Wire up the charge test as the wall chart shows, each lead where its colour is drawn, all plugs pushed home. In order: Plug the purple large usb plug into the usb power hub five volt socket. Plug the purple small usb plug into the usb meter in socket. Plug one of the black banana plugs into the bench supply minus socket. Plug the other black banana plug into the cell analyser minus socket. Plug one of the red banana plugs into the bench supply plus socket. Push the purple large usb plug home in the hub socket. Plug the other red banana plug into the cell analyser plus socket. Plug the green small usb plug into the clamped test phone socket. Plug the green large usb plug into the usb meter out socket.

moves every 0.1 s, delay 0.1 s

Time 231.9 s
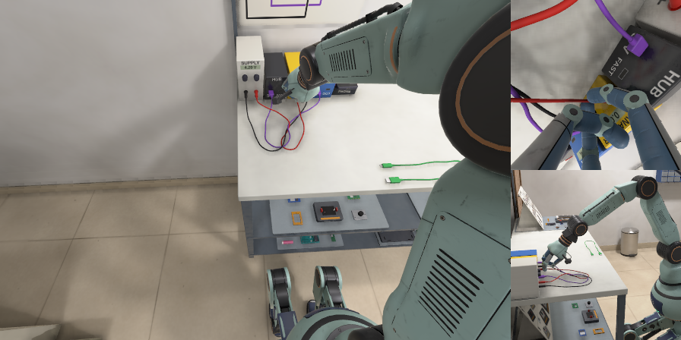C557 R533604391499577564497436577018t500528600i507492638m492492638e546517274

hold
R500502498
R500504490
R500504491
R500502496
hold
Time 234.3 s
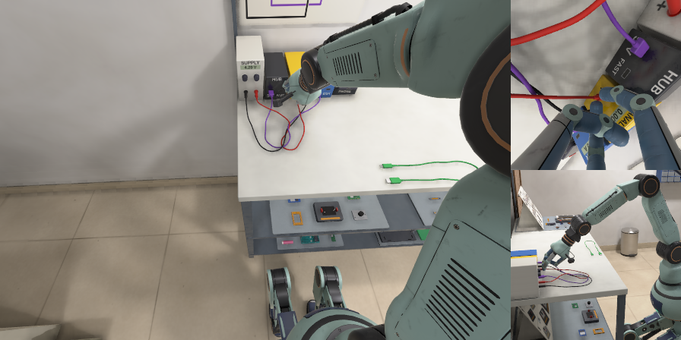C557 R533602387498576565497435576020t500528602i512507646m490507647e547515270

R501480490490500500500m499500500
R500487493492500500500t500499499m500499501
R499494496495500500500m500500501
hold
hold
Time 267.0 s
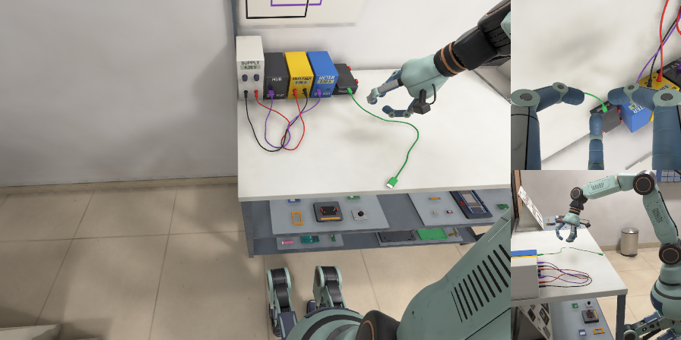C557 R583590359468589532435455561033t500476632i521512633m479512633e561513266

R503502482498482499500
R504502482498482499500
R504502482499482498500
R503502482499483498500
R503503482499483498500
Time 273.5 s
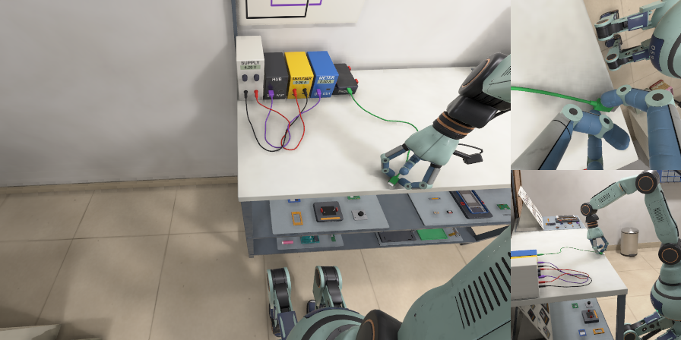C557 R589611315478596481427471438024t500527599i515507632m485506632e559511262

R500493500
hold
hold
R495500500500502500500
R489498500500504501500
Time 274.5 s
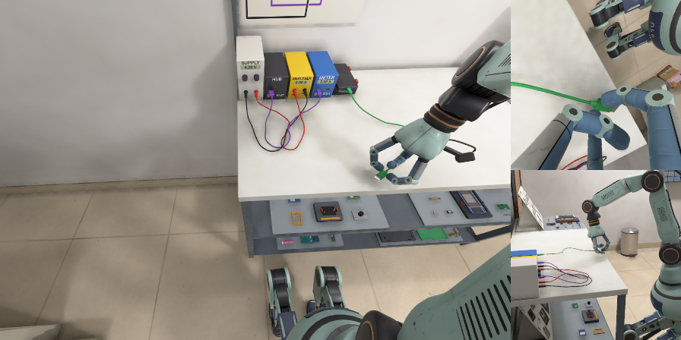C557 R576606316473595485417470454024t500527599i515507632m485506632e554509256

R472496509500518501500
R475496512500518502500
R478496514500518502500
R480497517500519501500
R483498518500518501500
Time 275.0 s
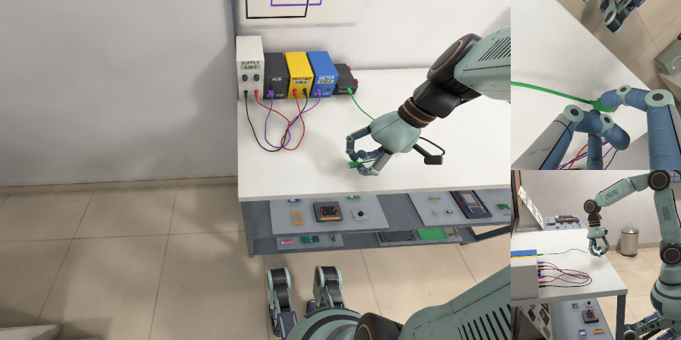C557 R561604323469595495406468484024t500528598i515507632m485506632e552508253

R485498519500518501500
R488499519500518501500
R490500520500518501500
R492500521501518501500
R494500522501518501500
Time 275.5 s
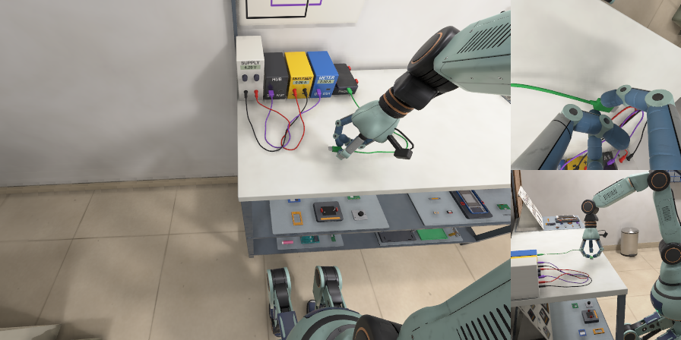C557 R554604334468594505407467517024t500527599i515507632m485506632e552508255

R495499523501518501500
R497499525501518501500
R499499525501518501500
R499499525501518501500
R500500526501518501500
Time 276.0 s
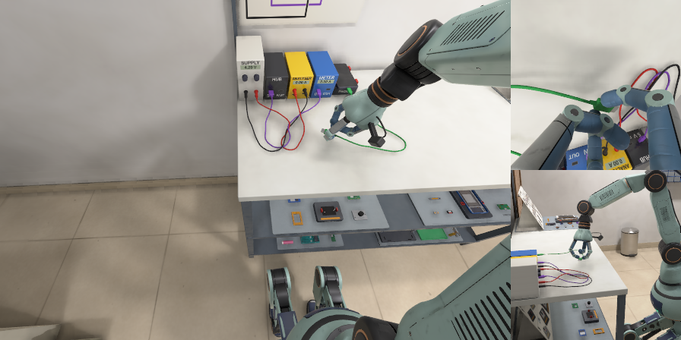C557 R553603347470594517419466547024t500528598i515507632m485506632e553510260

R502500526501518501500
R503500525501518501500
R503499524501518500500
R504499524501518500500
R506501522501518500500
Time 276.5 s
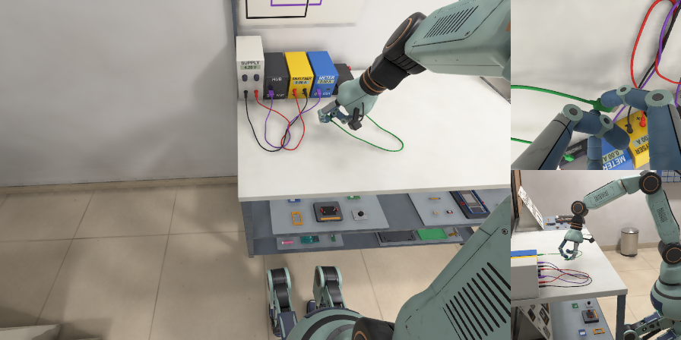C557 R554603362477593527440464571024t500527599i515507632m485506632e553513266

R507502520501518500500
R507502520501519501500
R507502520501518500500
R507502520501517500500
R506502521501517500500
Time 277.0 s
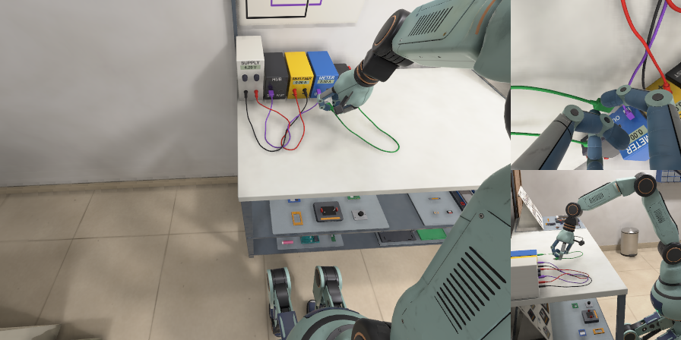C557 R558604373487593534467463587024t500528598i515507632m485506632e554516272

R504502521501515500500
R501503520501513500500
R501503516500511500500
R502502513500509500500
R501502510501507499500
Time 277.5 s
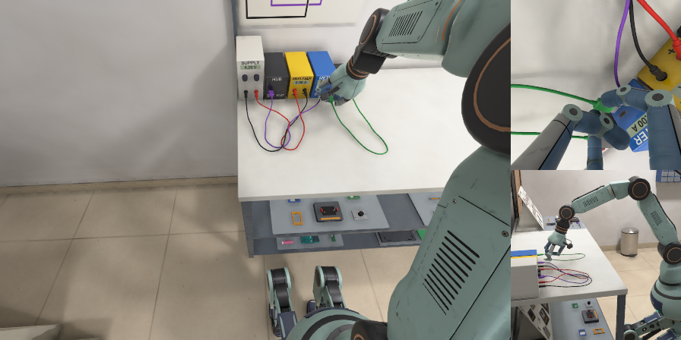C557 R560605383495593537489463592024t500527598i515507632m485506632e554519278

R500501507501504499500
R500500503500502500500
hold
hold
R500500500
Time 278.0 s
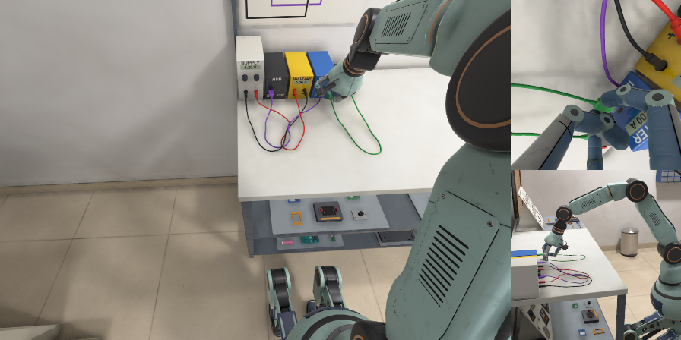C557 R561606386498593537496463593024t500528598i515507632m485506632e553521280

Rt500500502
R501501503500500501500
R501501506499500502500t500501503
R501501507499500502500
R501501506499500502500
R501501504t500500499
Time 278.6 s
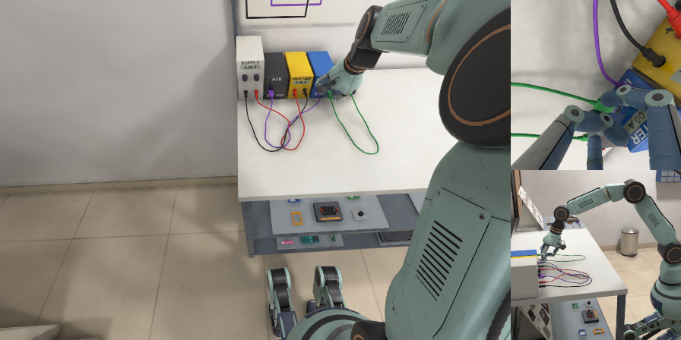C557 R561606388495593536497464593025t500528602i515507632m485506632e554523283

R501501503
R501501502
R501501502
R500500503
R500500503
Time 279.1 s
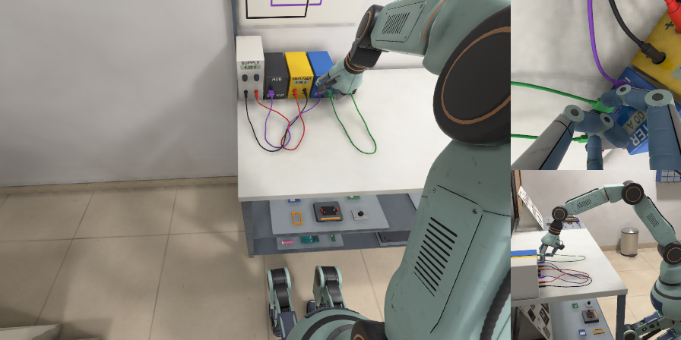C557 R561607390495593536497464593024t500528601i515506631m485506632e555524285

hold
R500500501
hold
hold
R500498501
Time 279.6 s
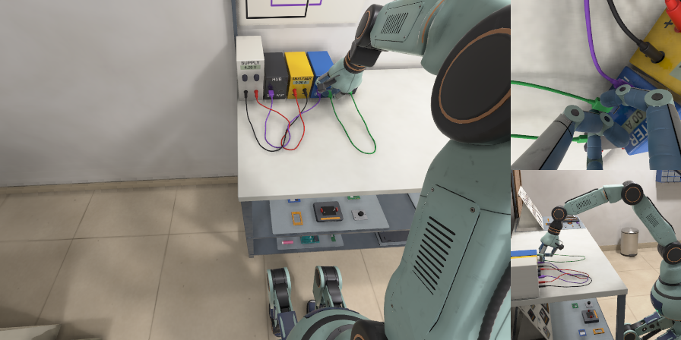C557 R561607390495593536497464593024t500528601i515506631m485506632e555524285

R499497502
R499497503
R499498503
hold
hold
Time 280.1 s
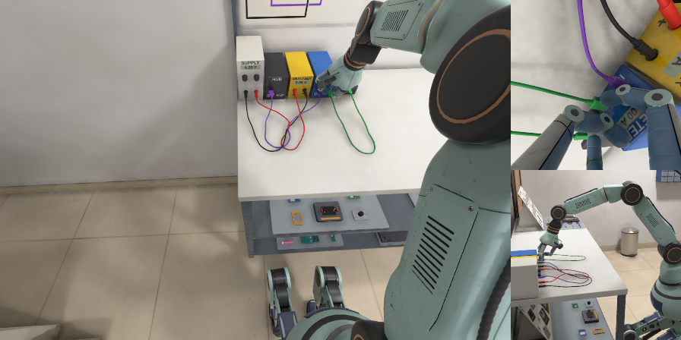C557 R561605391495593536497464593024t500528601i515506631m485506632e555524285

hold
Rt500500502i499500500m492504499
Ri500499500m493505499
Ri501500500m488510506
Rt500500498i501500500m494506505
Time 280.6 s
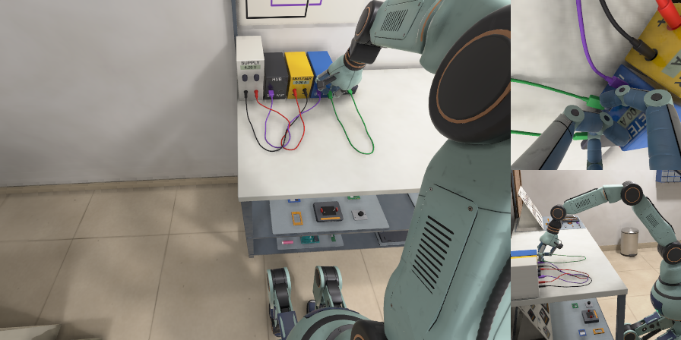C557 R561605391495593536497464593029t500528603i514506631m478511632e555524285

Rm501501504
Rm504498503
Rm505498503
Rm502499503
Rt500500501m500500504
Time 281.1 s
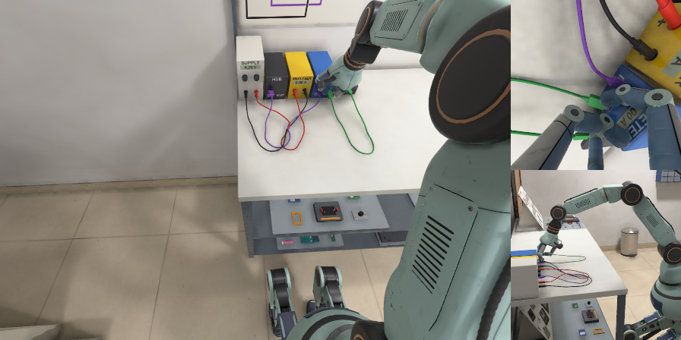C557 R561605391495593536497464593030t500528600i515506631m479512639e555524285

Rm498501504
Rt500500502m497502504
Rm496502504
Rm496503504
R501501498504499500500m497502503
R502501495508498500500
R502501493511497500500
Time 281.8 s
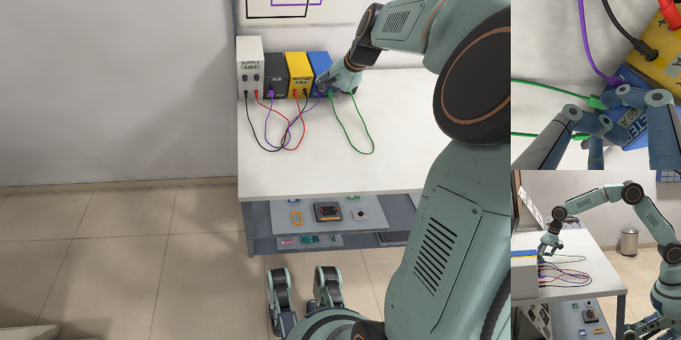C557 R561606390494591541496459591035t500528602i515506631m473516647e555522282

R502502492512497500500
R503504492513497500500
R504505492513496500500
R504506492511496500500
R504506493509497500500
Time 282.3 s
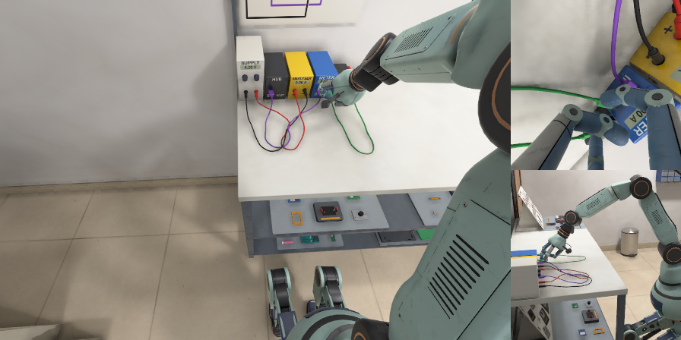C557 R563607387491580559490441580035t500528602i515506631m473516647e554517275

R502504496505498499500
hold
hold
hold
Ri492498502m509495500
hold
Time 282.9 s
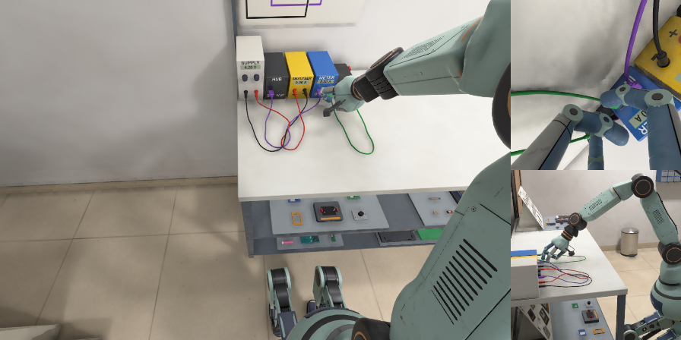C557 R563608386491577564488436576034t500528603i515506631m473516647e555516273

Ri494499502
Ri499500504
Ri502501505
Ri503502505m501499500
Ri504502505
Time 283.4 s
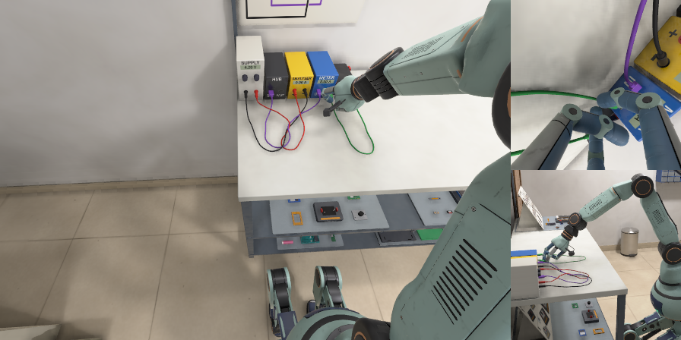C557 R563608386491577564488436576025t500528603i510506638m481511647e555516273

Rt500500499i504502505
Rt500500498i504502505
Ri504503504
Ri504503504
Ri503502502
Rt500500501i493496501m508496500
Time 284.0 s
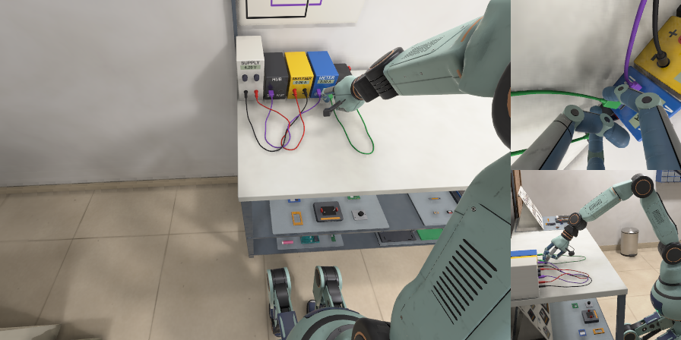C557 R563608386491577564488436576030t500528600i517510646m482510647e555516273

Ri493496500
Rt500500502
hold
hold
hold
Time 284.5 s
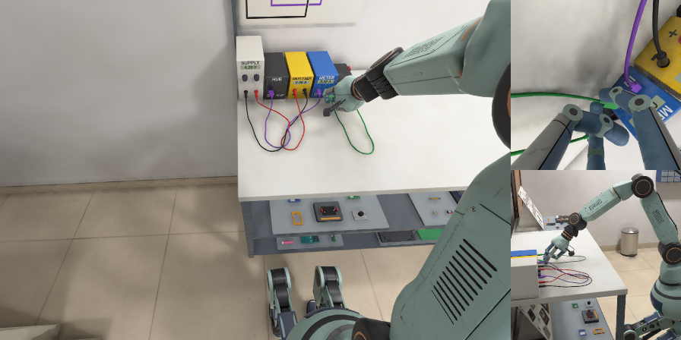C557 R563608386491577564488436576020t500529603i511506646m489507647e555516273

hold
Rt500500498
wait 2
R500500501
R499499503
R498499505t500500501
R498499505i498501501
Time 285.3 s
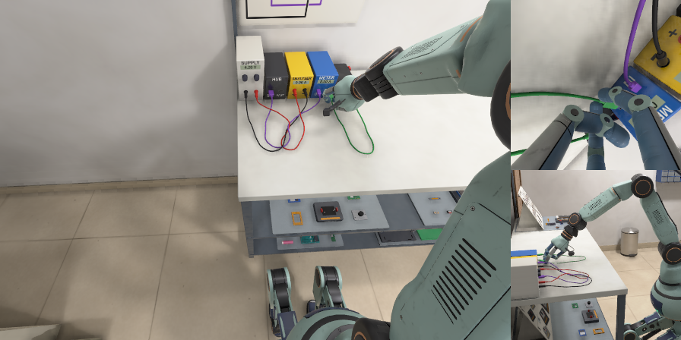C557 R563608387491577563488436576019t500528601i511505646m490506647e555516273

Rt500500501i498503501
Rt500500501i497506502m500504501
R500499502i497509501m500507501
Rt500499498i497511501m501509501
Ri489503495m510501496
